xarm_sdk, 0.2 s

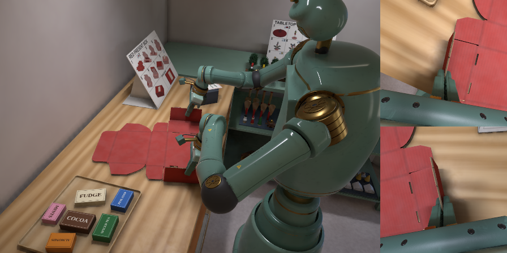R 521 -212 861, 33 8 -94, 24 -97 1, 3. L 420 165 863, 32 8 -94, 25 -97 1, 2. Base. Camera 255 945 1597, 17 -81 -56, -97 -25 5
right.set_servo_cartesian([520.6, -212.5, 860.9, 179.7, -20.1, 14.2])
right.set_gripper_position(19)
left.set_servo_cartesian([420.1, 164.9, 863.1, 179.5, -19.4, 14.7])
left.set_gripper_position(17)
base.move(0.0, 0.0, 0.0)

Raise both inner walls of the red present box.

right.set_servo_cartesian([499.7, -201.5, 861.5, 180.1, -20.4, 8.0])
right.set_gripper_position(0)
left.set_servo_cartesian([442.4, 183.6, 861.5, 179.5, -20.0, 8.9])
left.set_gripper_position(0)
base.move(0.0, 0.1, 0.0)
